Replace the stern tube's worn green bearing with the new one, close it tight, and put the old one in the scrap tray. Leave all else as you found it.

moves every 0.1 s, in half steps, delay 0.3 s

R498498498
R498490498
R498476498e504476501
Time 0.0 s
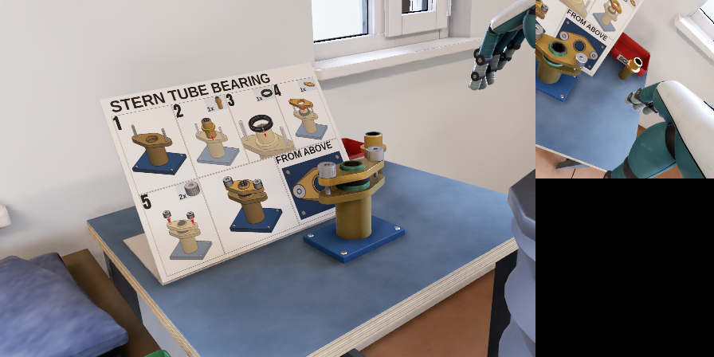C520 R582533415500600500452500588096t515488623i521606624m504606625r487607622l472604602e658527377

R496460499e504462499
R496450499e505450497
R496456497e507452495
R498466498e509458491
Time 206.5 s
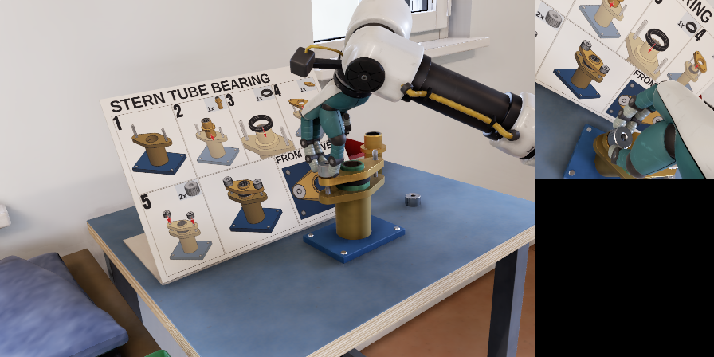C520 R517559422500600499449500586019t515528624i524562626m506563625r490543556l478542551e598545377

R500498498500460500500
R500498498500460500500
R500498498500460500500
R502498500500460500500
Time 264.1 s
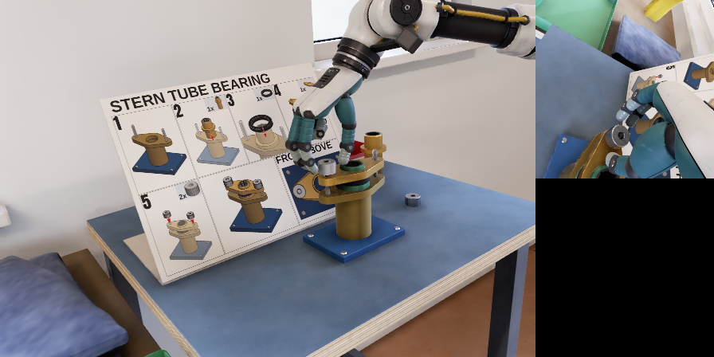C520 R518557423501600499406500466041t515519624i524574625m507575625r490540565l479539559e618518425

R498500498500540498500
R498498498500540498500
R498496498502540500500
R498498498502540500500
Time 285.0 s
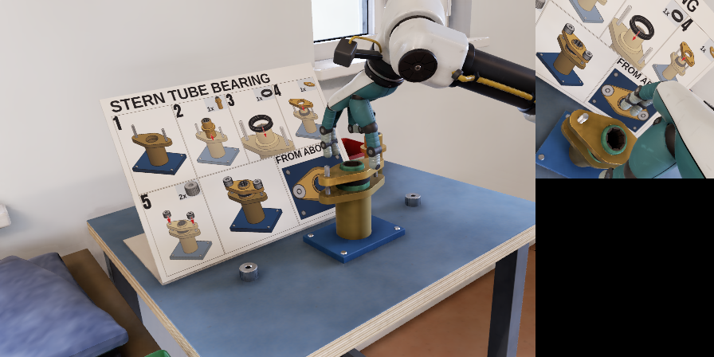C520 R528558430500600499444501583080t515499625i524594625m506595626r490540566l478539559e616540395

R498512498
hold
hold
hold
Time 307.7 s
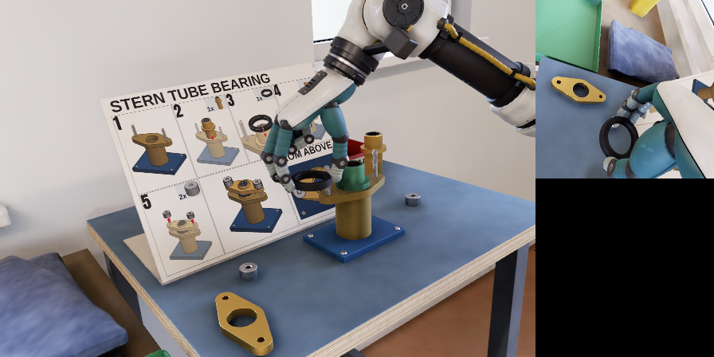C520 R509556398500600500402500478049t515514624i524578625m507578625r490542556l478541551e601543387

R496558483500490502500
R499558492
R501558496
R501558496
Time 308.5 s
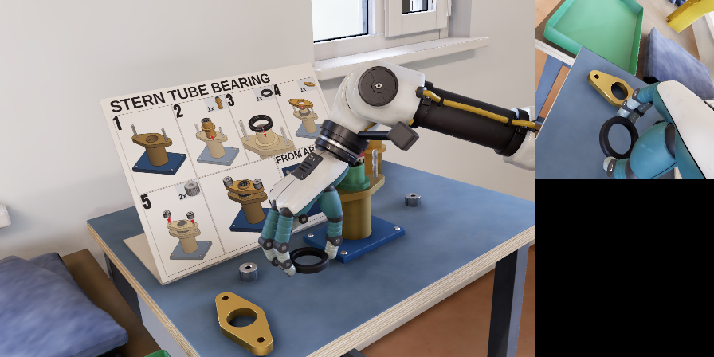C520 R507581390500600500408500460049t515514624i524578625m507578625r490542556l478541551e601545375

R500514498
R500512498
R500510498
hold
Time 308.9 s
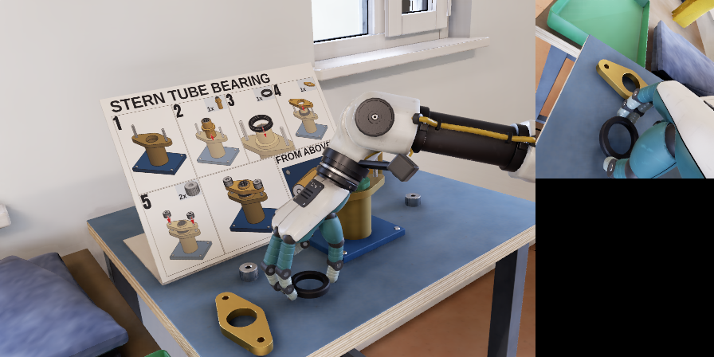C520 R507589389500600500408500460049t515514624i524578625m507578625r490542556l478541551e602545374

R498500498
hold
hold
Rt501514499i499493499m499493499
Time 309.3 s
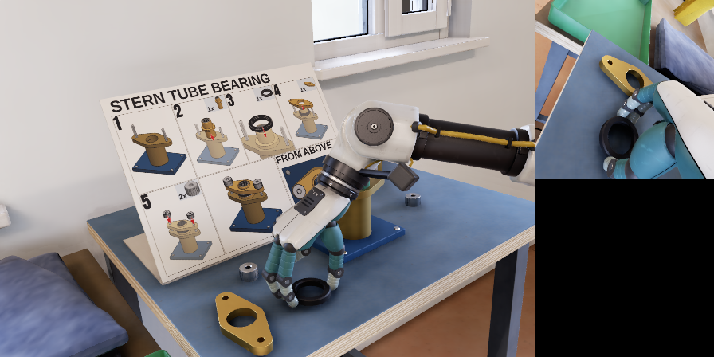C520 R507592389499600500408499460049t515514624i524578625m507578625r490542556l478541551e602545374

Rt500505500i500498500m500498500
Rt500499500i500501500m500501500
Rt500497500i500503500m501503500
Rt500496500i500505500m500505500
Rt500492500i500510500m500509500r500500503l500499502
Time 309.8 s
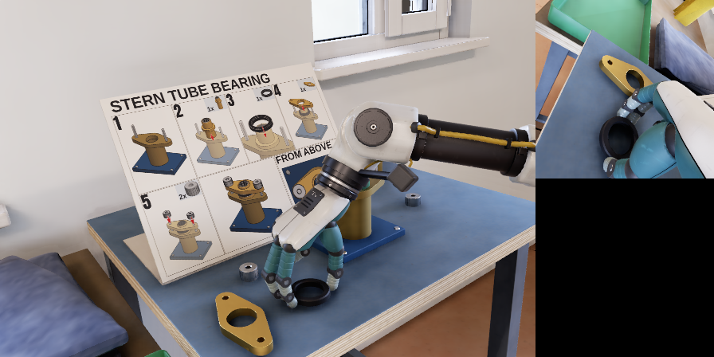C520 R507592389499600500408499461050t515513625i524578626m506579625r490542556l478541551e602545374

Rt500494500i500508500m500507500r500499504l501498505
Rt500497500i500504500r500498507l500499504
hold
Rt500501500r500501503l500500502
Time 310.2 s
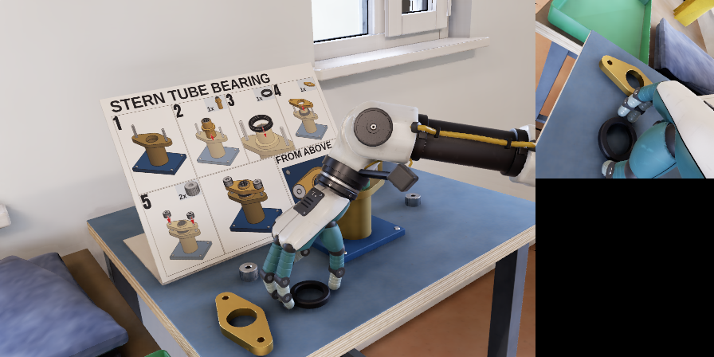C520 R507592389499600500408499461062t515508625i524584626m506585625r490542557l478541552e602545374

Rr500500502
Rr500500502l501500502
hold
R500496500l500500502
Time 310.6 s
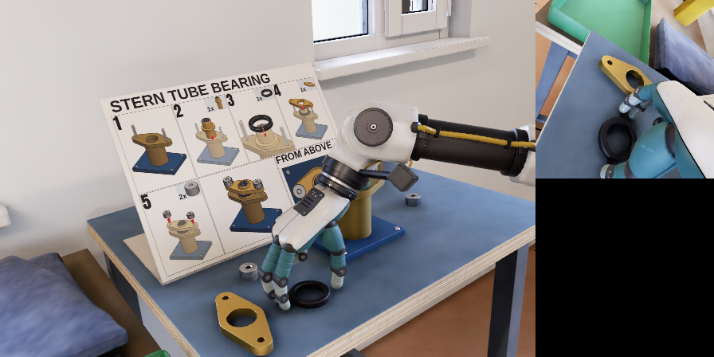C520 R507592389499600500408499461069t515505625i524588626m507589625r490541564l478540556e602545374

R500488498l500500501
R500478498
R500472498l501499501
R500472498
R498472498
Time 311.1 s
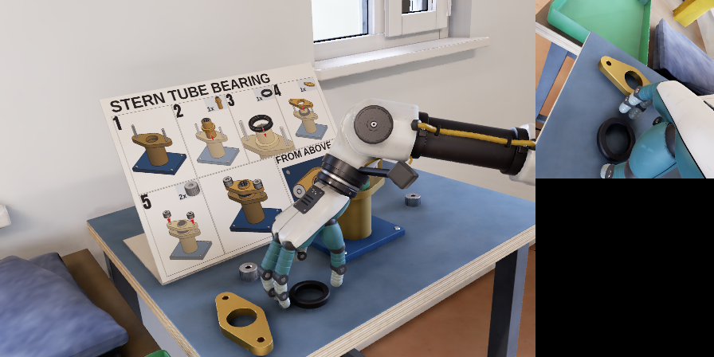C520 R507591390499600500408499460068t515505625i524588626m507589625r490541566l478540559e602545374

R498474498
R498482500
hold
hold
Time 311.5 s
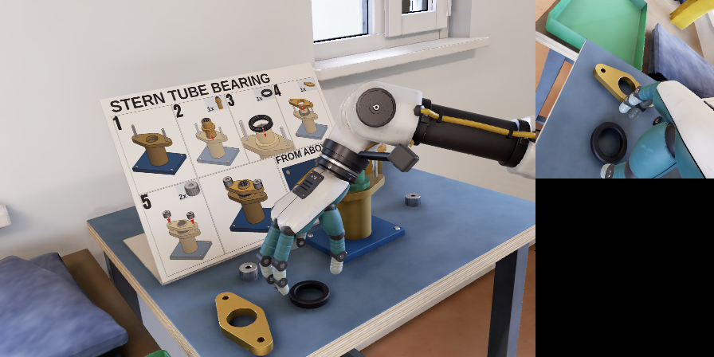C520 R506585389499600500408499460068t515505625i524588626m507589625r490541566l479539560e602545374

R500498498
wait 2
R504466503500504498500t500504500i500496500m500495500
R507436509500510498500
R506418513500514500500i500496500m500495500
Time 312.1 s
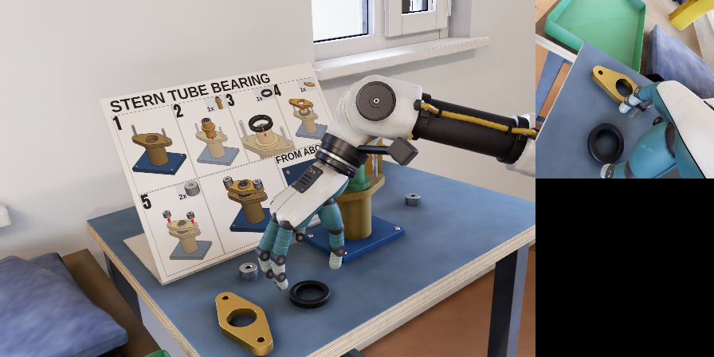C520 R506584390499600500408499461068t515505625i524588626m507589625r490541566l479539560e602545375

R508416515500514500500t500503500i500496500m500497500
R508418515500514500500t500503500
R508422517500516500500t500504500m500497500l500500499
R511434522500524500500t500502500m500499500l500501500
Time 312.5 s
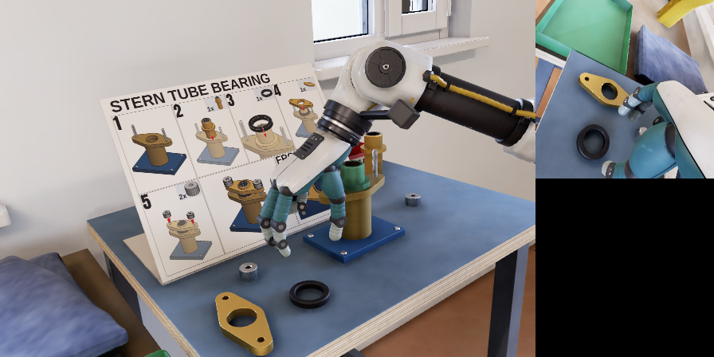C520 R508571392500600500405500467059t515509625i524584626m507583625r490541566l479539560e602545377

R516446529500532500500t500505500i499496500m500497500l500500499
R519464535500536498500t499500500i499500500m500501500l501500500
R521478537500538498500t500499500i500501500m500501500
R521488537500538500500
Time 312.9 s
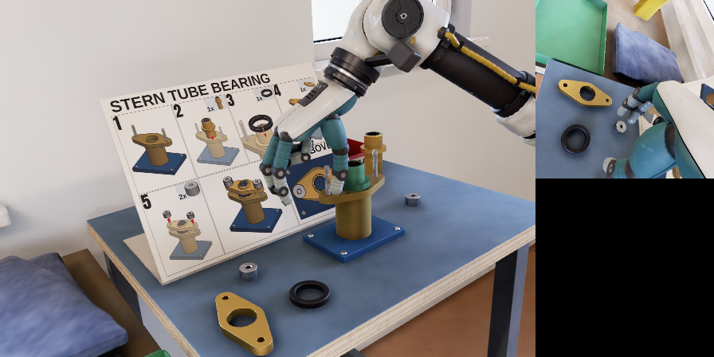C520 R510556397499600500402499482053t515513625i524581626m507581625r490541566l479539559e601544382

R519492535500538500500
R519494537502540500500
R517492537502540500500
R517492537500538498500
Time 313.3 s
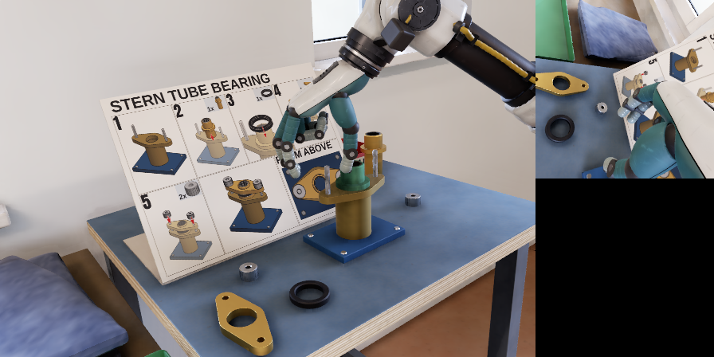C520 R514552405500600500400500509053t515513625i524581626m507581625r490541566l479539559e605543388

R517492537500538498500
R516492539502538500500
R518492539502540500500
R517494535500538500500
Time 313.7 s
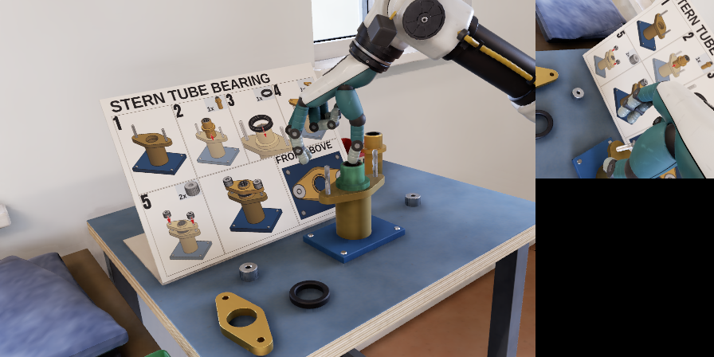C520 R518551413500600500407500537054t515513625i524581626m507581625r490541566l479539559e608542390

R517496533500538498500
R516498529500538498500
R515502524502540500500
R513506518502540500500
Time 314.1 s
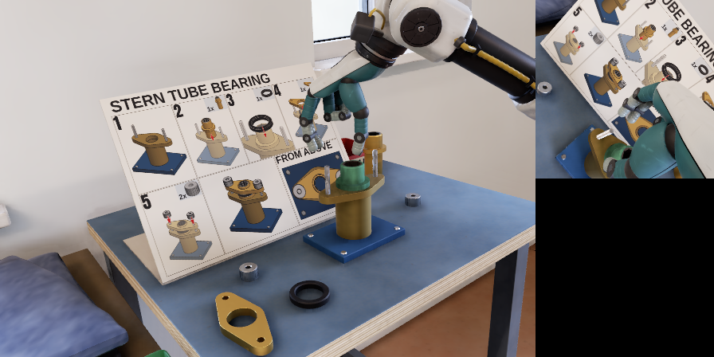C520 R522550421499600500421500561054t515513625i524581626m507581625r490541566l479539559e610541393

R514508514500538498500
R516510515500538498500
R514512514500538500500
R510518512500530500500
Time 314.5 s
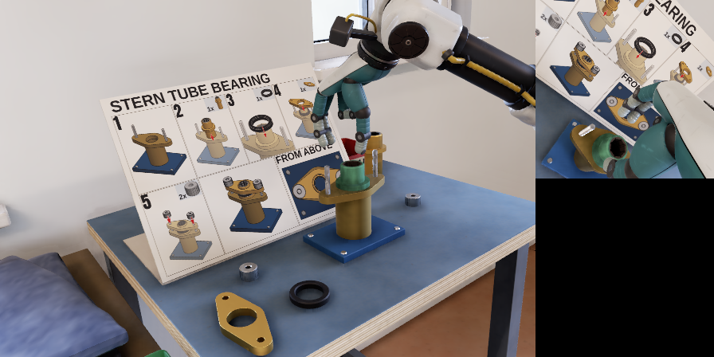C520 R525551426500600500439500579054t515513625i524581626m507581625r490541566l479539559e609542391

R507520507502520498500
R504520501502510498500
R500516498
R500514498500500500500
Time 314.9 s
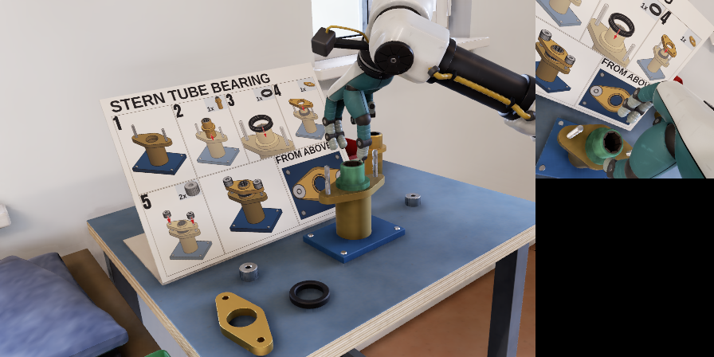C520 R528555430500600500463500593054t515513625i524581626m507581625r490541566l479539559e606542388

R500514500
R500516498
R500516498
R501516496
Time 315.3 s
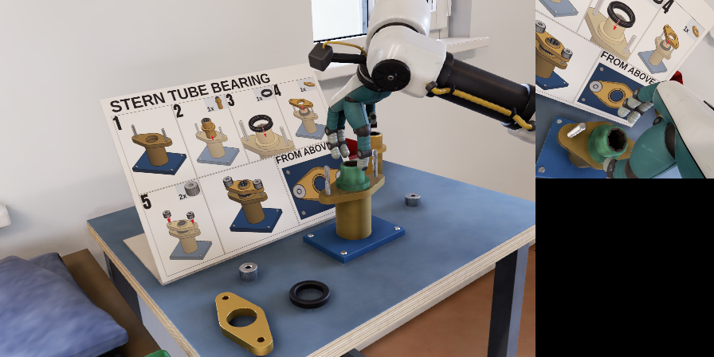C520 R528559430500600500465500594054t515513625i524581626m507581625r490541566l479539559e607543386

R501514496
R499508496
hold
hold
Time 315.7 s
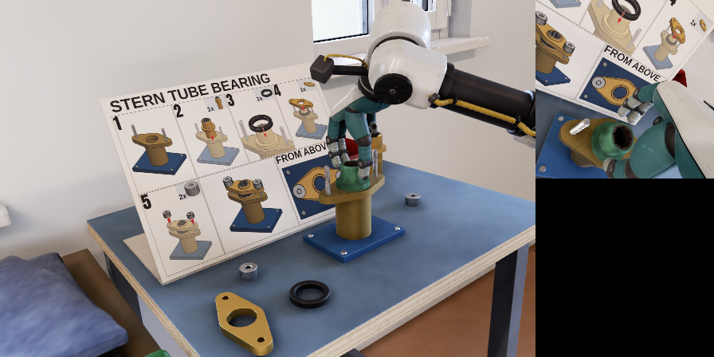C520 R528563430501600500465500594054t515513625i524581626m507581625r490541566l479539559e609543385

hold
Rt500505500i500495500m500495500
hold
Rt500505500i500495500m500495500
Rt500504500i500494500m500495500
Rt500504500i500494500m500495500
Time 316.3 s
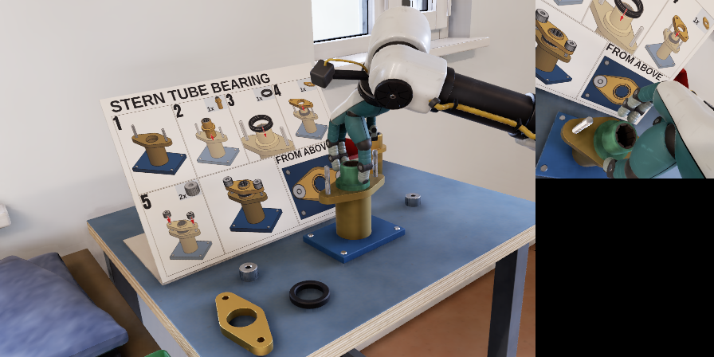C520 R528564430500600500465500594053t515513625i524581626m507581625r490541566l479539559e609544385

Rt500504500i500494500m500495500
Rt500505500i500494500m500495500
Rt499505500i500494500m500495500
Rt500506499i499496499m500497499
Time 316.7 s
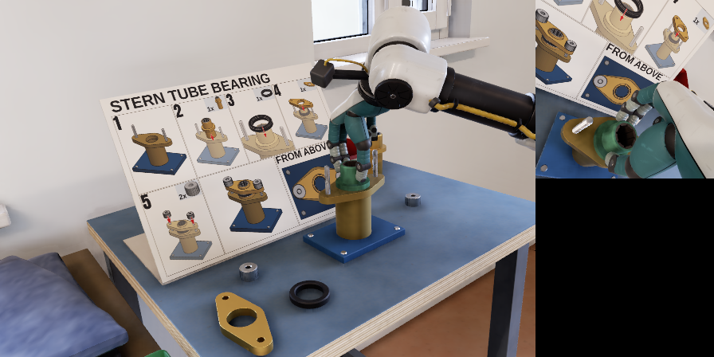C520 R528564430500600500465500594038t515520625i524572626m506573625r490541566l479539559e609544385

Rt501520495i498490497m499491497r500500498l500500498
Rt503532489i498484495m499486494r500500497
R500498498t504535486i498482494m499484493r500500497l501500497
Rt504536486i498480494m500482493r500500497
Rr500500497l501501498
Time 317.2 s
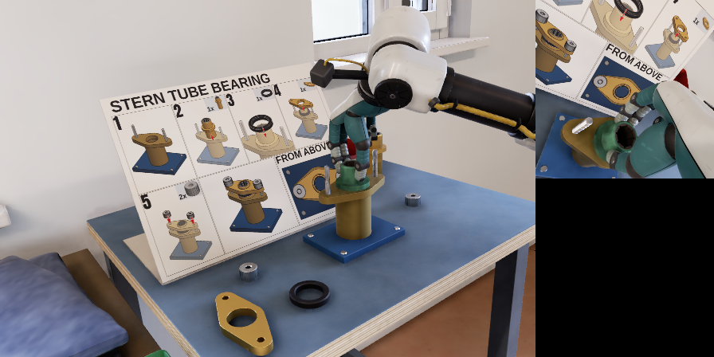C520 R528564430500600500465500594031t515523625i524568626m506569625r490541565l479539559e609544385

Rr500500497l500500498
Rl500500498
Rr500501497l500500498
R498496498
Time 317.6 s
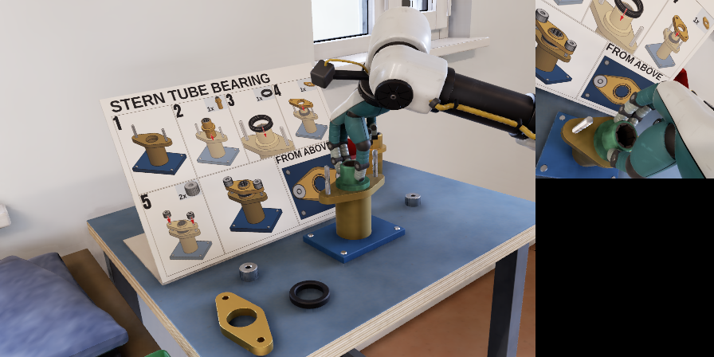C520 R528564430500600500465500594029t515524624i525568626m507569625r490540561l479539556e609544385

R498492498r500501498l500501498
R498490498
R498488498r500501498
R498486498
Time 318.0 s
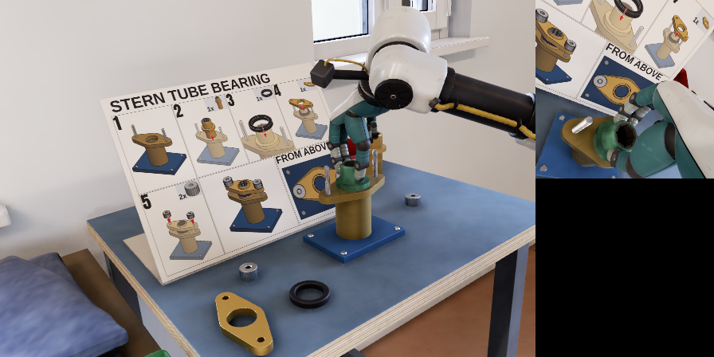C520 R528564430500600500465500594029t515524624i525568626m507569625r490541558l479540553e609544385

R500486498r500501499l500501499
R500486498
R500486498
R498486498
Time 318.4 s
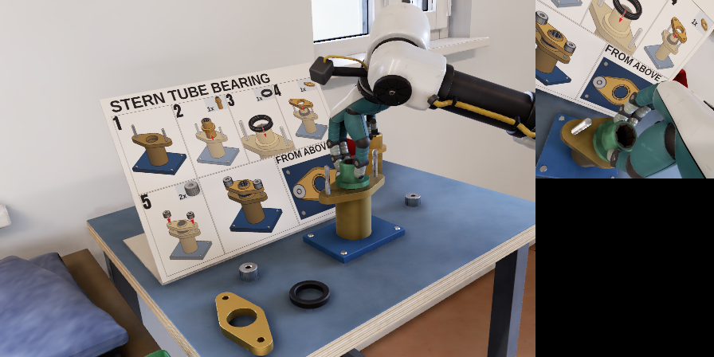C520 R528563430500600500465500594029t515524624i525568626m507569625r490542556l478541551e609544385

hold
hold
R501494496
hold
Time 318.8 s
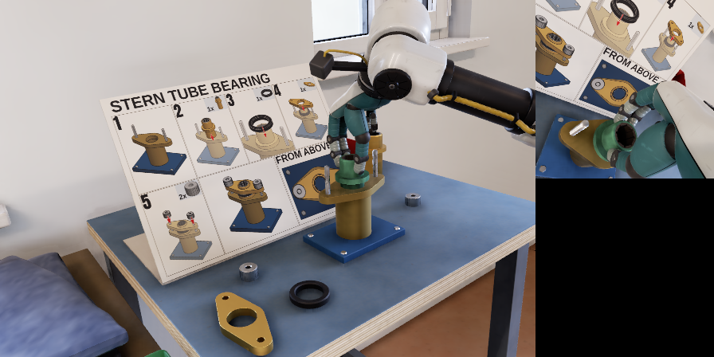C520 R528561430500600500465500594029t515524624i525568626m507569625r490543556l478542551e608543385

R500490498
R500484498t505535486i496480493
R500478498
R502476498
R500476498
R500478498
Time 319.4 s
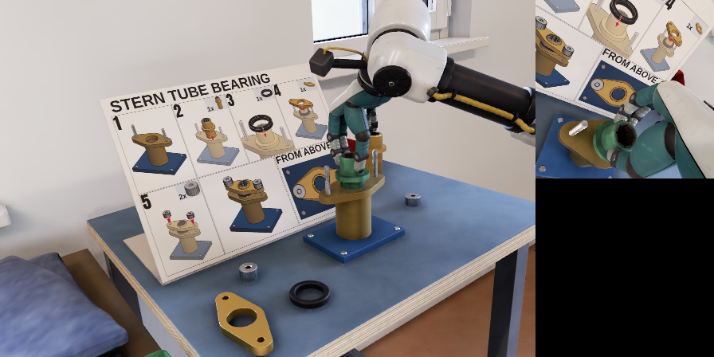C520 R528560430500600500465500594029t516524624i525568626m507569625r490543556l478542551e608543386

R498478498
R498478498
R499476496
R499476496
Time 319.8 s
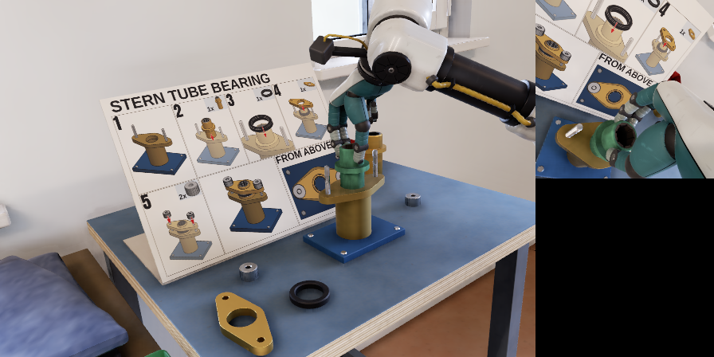C520 R528556430500600500465500594029t517524624i524568626m507569625r490543556l478542551e607543387

R501478496
R500478498
R500478498
R498478498
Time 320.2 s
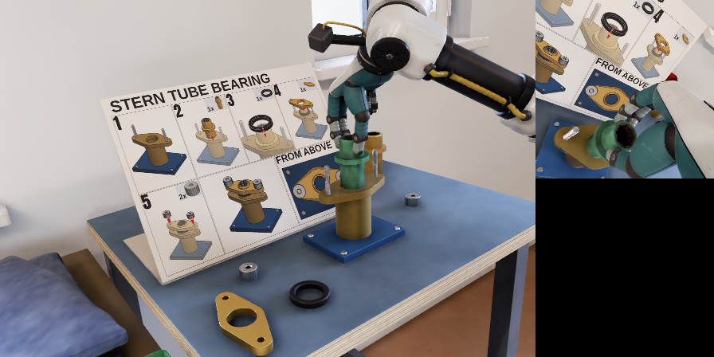C520 R528553430500600500465500594029t517524624i524568626m507569625r490543556l478542551e605543388

R498478498
R500478498
R501478496
R501476496
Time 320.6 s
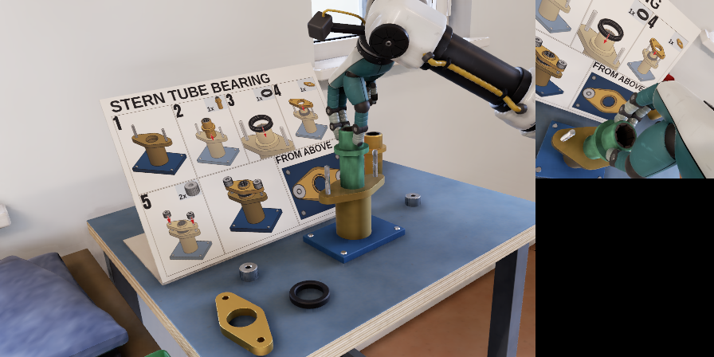C520 R528549430500600500465500594029t517524624i524568626m507569625r490543556l478542551e603542389

R500476498
R500478500
R500482498
Rt502535486
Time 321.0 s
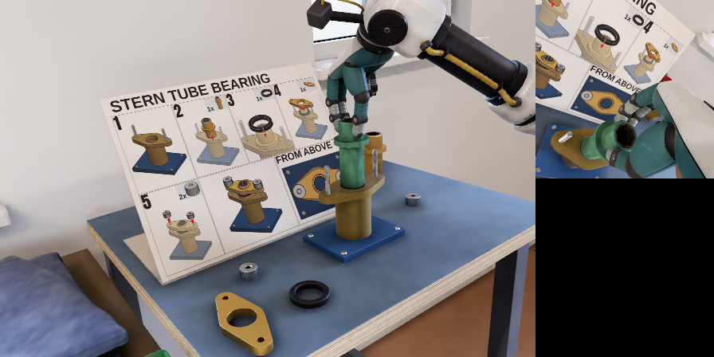C520 R528546430500600500465500594029t517524624i524568626m507569625r490543556l478542551e601542390

hold
hold
hold
R489494523500512500500
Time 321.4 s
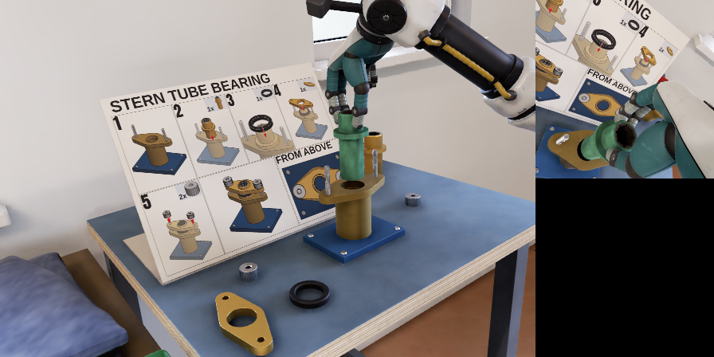C520 R528543430500600500465500594029t517524624i524568626m507569625r490543556l478542551e600541391

R477492547500524500500
R473492561500530500500
R481494558500530500500
R497494558502532500500
